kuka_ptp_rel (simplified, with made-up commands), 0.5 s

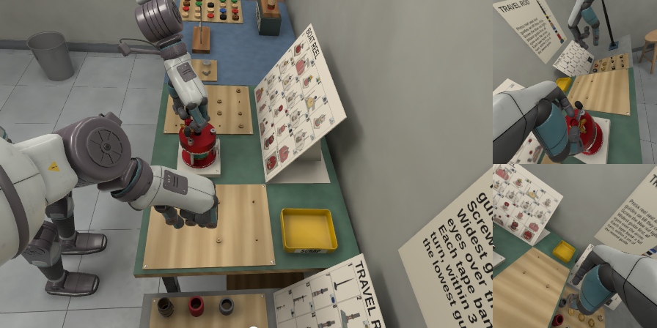R joints 109 68 -123 122 41 -52 76, 602 -315 189, 0 0 -100, 100 -1 0, 11, tips 22 36 153, 23 80 155, 9 55 92. L joints 96 39 -112 114 52 -38 43, 585 -4 144, 0 0 -100, -64 77 0, 11, tips 24 -36 133, 26 -80 135, 9 -55 93. Torso joints 559. Base. Camera 643 -603 728, 11 62 -78, 99 -7 8

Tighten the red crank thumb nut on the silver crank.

R: PTP_REL {A1 0.09, A2 0.07, A3 0.03, A4 -0.03, A5 0.07, A6 0.06, A7 -0.11}
R: GRIP(11.4)
L: PTP_REL {A1 -9.40, A2 -4.16, A3 9.74, A4 5.04, A5 -17.59, A6 -36.27, A7 46.15}
L: GRIP(10.4)
